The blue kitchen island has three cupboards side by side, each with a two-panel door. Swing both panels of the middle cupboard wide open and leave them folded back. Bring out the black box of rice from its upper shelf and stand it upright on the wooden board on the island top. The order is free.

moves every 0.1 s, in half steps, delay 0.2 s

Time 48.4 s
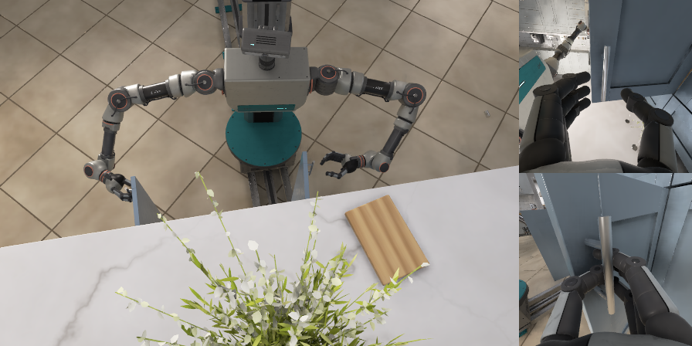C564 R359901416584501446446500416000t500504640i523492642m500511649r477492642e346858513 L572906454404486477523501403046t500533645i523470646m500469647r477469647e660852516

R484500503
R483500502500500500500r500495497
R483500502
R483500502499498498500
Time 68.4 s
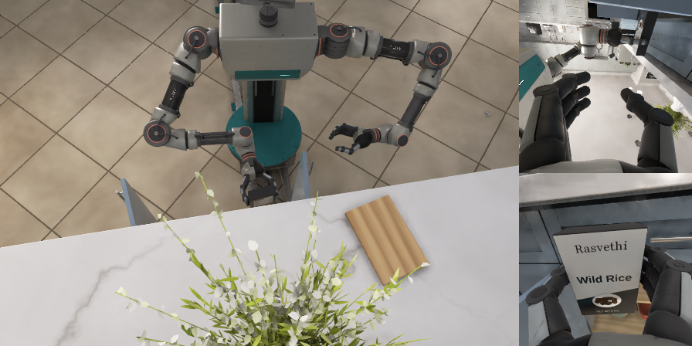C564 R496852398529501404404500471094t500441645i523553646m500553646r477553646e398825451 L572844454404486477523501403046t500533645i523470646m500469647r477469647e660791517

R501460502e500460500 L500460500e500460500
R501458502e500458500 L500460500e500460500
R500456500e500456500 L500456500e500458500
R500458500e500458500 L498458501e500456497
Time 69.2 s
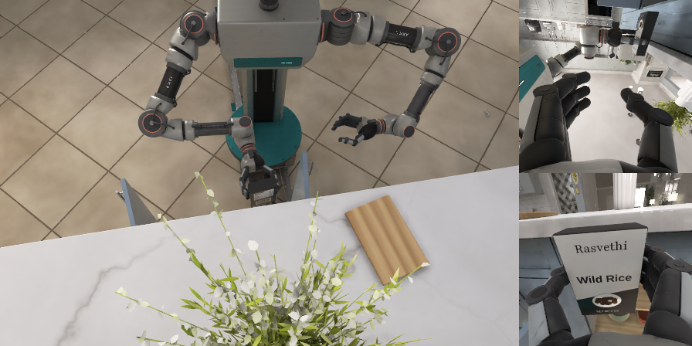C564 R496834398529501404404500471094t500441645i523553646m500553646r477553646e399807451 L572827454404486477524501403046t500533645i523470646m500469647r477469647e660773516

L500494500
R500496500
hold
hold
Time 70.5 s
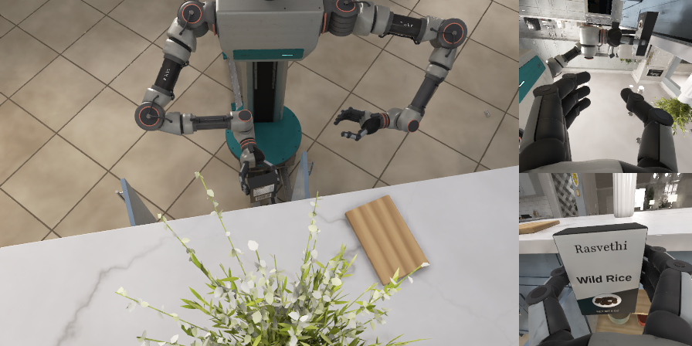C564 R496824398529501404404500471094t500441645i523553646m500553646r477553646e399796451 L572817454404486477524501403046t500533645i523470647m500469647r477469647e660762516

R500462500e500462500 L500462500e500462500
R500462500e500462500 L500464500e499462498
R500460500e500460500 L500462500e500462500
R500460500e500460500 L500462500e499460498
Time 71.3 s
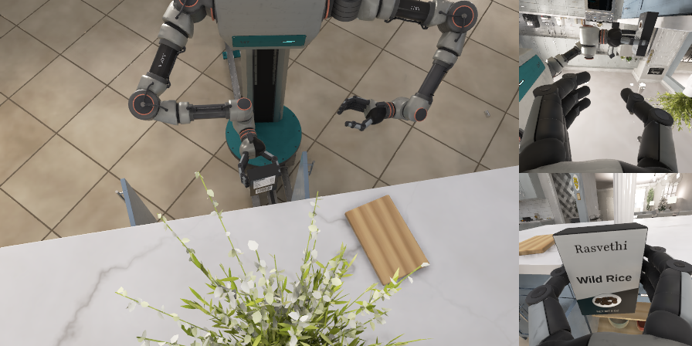C564 R496805398529501404404500471094t500441645i523553646m500553646r477553646e398778451 L572797454404486477523501403046t500533645i523470647m500469647r477469647e660744517

R500458500e500460500 L500460500e501460502
R500460500e500462500 L498460501e500460500
R500462500e500462500 L501464502e500462500
R500462500e500462500 L500464500e499462498
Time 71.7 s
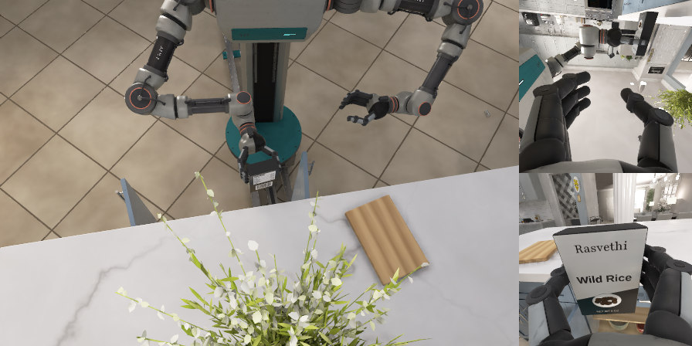C564 R496796398529501404404500471094t500441645i523553646m500553646r477553646e398769451 L572788454404486477523501403046t500533645i523470647m500469647r477469647e660736517

R500462500e500462500 L500462500e499462498
R501462502e500462500 L500460500e500462500
R501464502e501462502 L501466502e500462497
R500472500e501466502 L501474502e498464489
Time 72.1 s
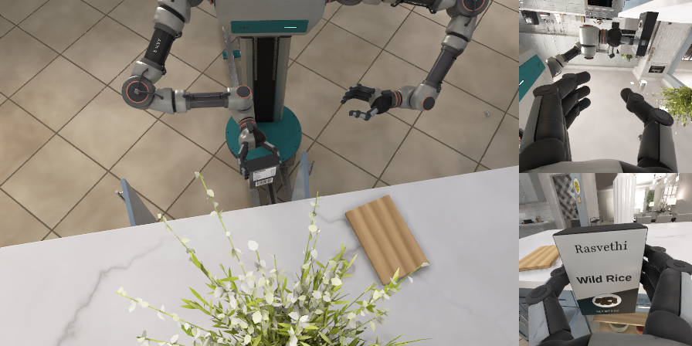C564 R496789398529501404404500471094t500441645i523553646m500553646r477553646e398761451 L572781454404486477523501403046t500533645i523470647m500469647r477469647e660727517

R500486500 L500486500
hold
R500498500
hold
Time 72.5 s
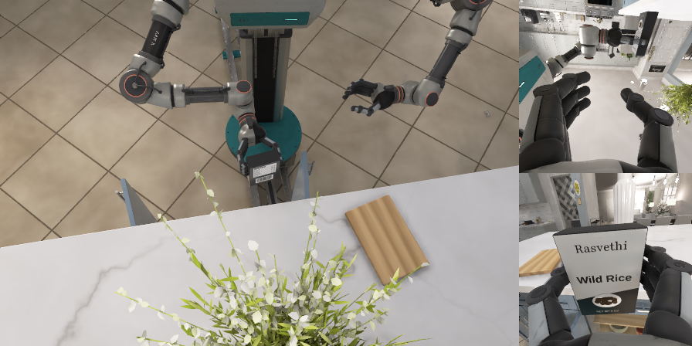C564 R496782398529501404404500471094t500441645i523553646m500553646r477553646e399754452 L572775454404486477524501403046t500533645i523470647m500469647r477469647e660720515

hold
L498498501
B500500503
B502500512
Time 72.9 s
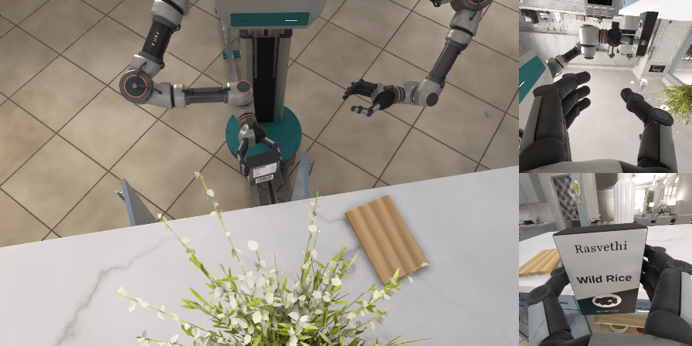C564 R496782398529501404404500471094t500441645i523553646m500553646r477553646e399755452 L572775454404486477523501403046t500533645i523470647m500469647r477469647e660721516

B504501525
B506501539
B508500551
B510501561
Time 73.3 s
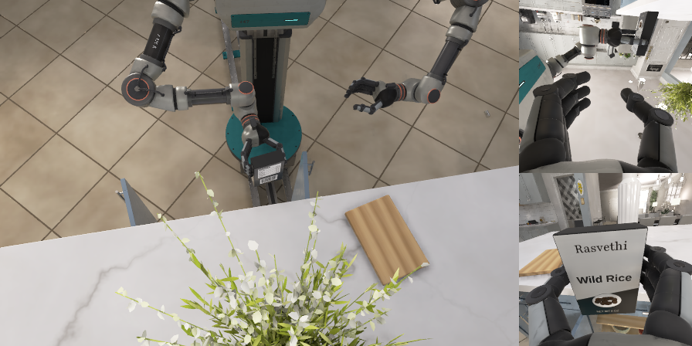C564 R501782397532501405405500468094t500441645i523553646m500553646r477553646e403755447 L575774456405487473527501404046t500533645i523470647m500469647r477469647e661721521

B511501567
B511499571
B511499572
B511499571
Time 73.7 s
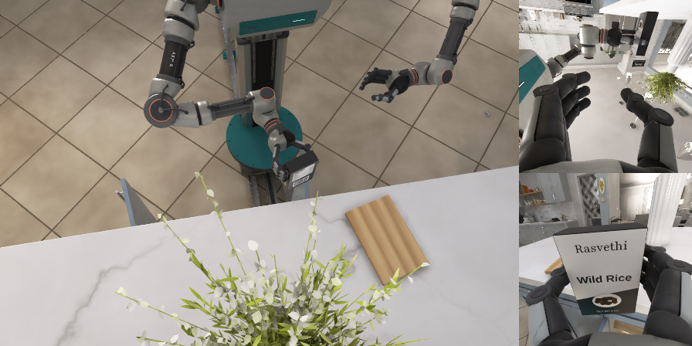C564 R525782395546501411411500454094t500441645i523553646m500553646r477553646e422755427 L589774464410486459541501409046t500533645i523470647m500469647r477469647e664721546

B510498566
B509498558
B507498548
B505498536
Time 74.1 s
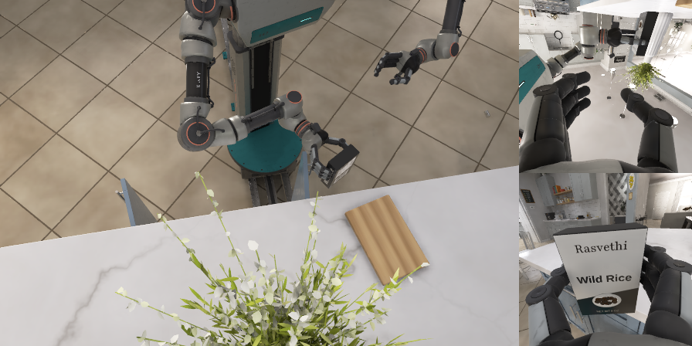C564 R561782400566501425425500434094t500441645i523553646m500553646r477553646e450755407 L606775482423486438562501422046t500533645i523470647m500469647r477469647e660721575

B503499523
B501500510
hold
hold
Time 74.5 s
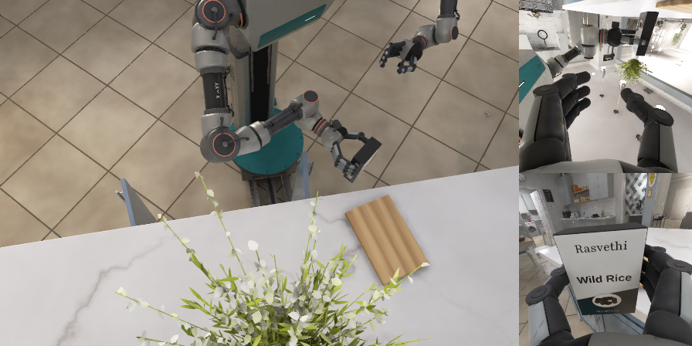C564 R577782405574501433433500426094t500441645i523553646m500553646r477553646e466755399 L612775492430486430571501429046t500533645i523470647m500469647r477469647e655721591

hold
hold
hold
R505500490
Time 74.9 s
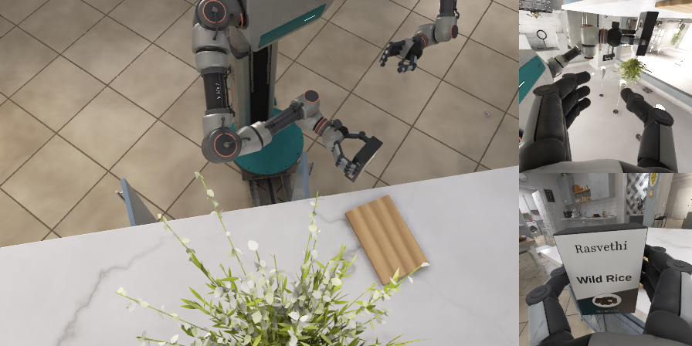C564 R577782405575501433433500425094t500441645i523553646m500553646r477553646e466755399 L612774492430486430571501430046t500533645i523470647m500469647r477469647e655721591

R507500478499502498500
R511498464499506498500
R515498453500506500500
R519500442500508500500e512486495
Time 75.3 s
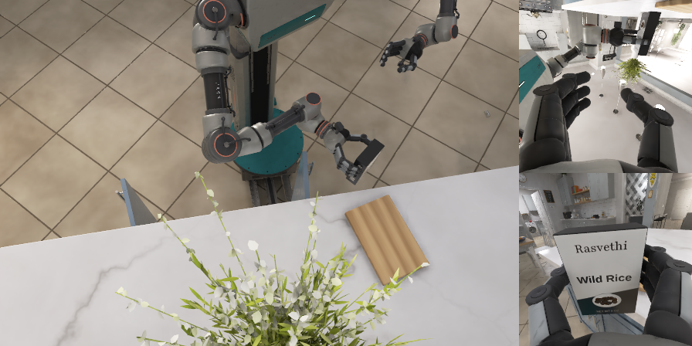C564 R578782403574501433433500426094t500441645i523553646m500553646r477553646e466754399 L612774492430486430571501430046t500533645i523470647m500469647r477469647e655721591

R522500434500508500500
R525498434500508500500
R522500434500510500500
R522502434501510502500e526492499
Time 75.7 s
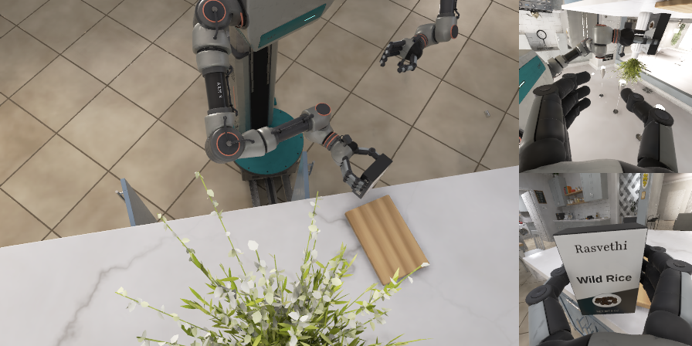C564 R582782390570500429429500430094t500441645i523553646m500553646r477553646e469752399 L612774492430486430571501430046t500533645i523470646m500469647r477469647e655720591

R525502434501510502500
R525502434500510500500
R525502434500510500500e532494504
R524504432500512500500
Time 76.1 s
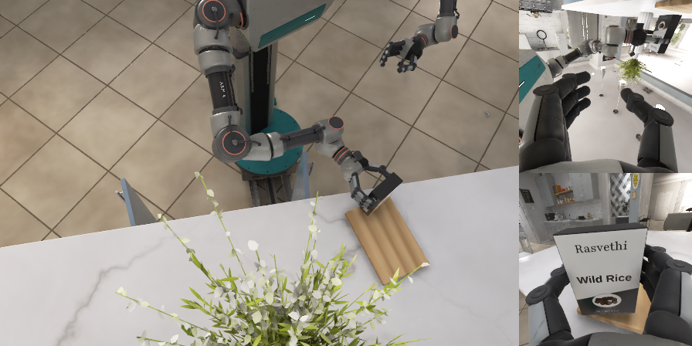C564 R587783375565500424424500435094t500441645i523553646m500553646r477553646e474751399 L612774492430486430571501430046t500533645i523470647m500469647r477469647e655721591

R524506432500512500500
R520510441500510500500e538498510
R520510449500508500500
R517510459501506502500
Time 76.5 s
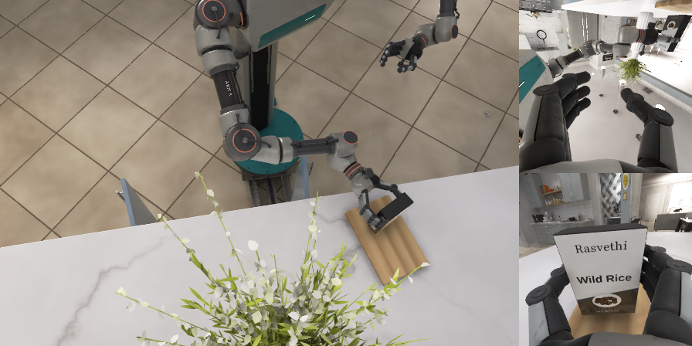C564 R593785358557500418418500443094t500441645i523553646m500553646r477553646e481751401 L612774492430486430571501430046t500533645i523470647m500469647r477469647e655721591

R511514467501506502500
R506512476
R504510486500502500500
R501504492
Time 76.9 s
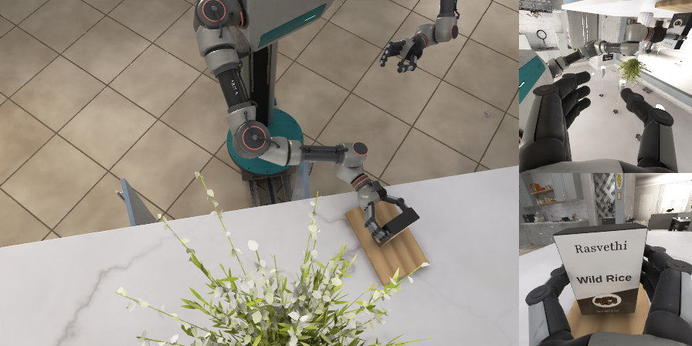C564 R597787349553500416416500447094t500441645i523553646m500553646r477553646e488752403 L612775492430486430571501430046t500533645i523470647m500469647r477469647e655720591

hold
hold
hold
R500500500
hold
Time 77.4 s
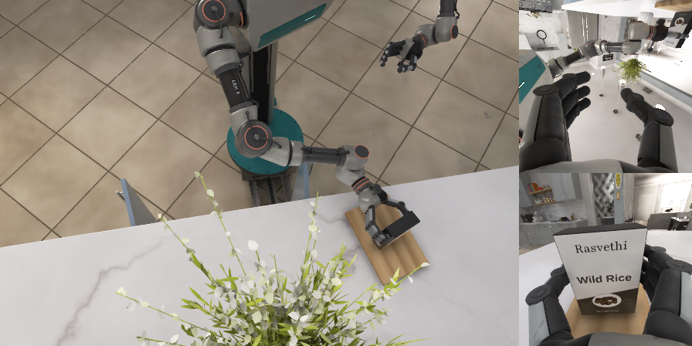C564 R597788348553500415415500447094t500441645i523553646m500553646r477553646e490752404 L612774492430486430571501430046t500533645i523470646m500469647r477469647e655720591

R497502500502502499500
R497504500
R498506501500500500500
R500506500
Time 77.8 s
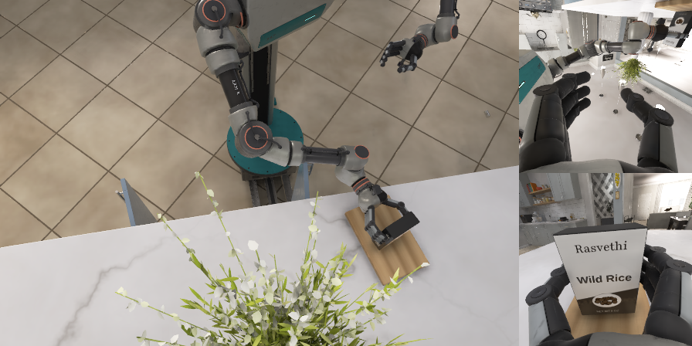C564 R597789347552501415415500448094t500441645i523553646m500553646r477553646e490753404 L612774492430486430571501430046t500533645i523470647m500469647r477469647e655720591

R500506500
R500506500
R500498500
hold
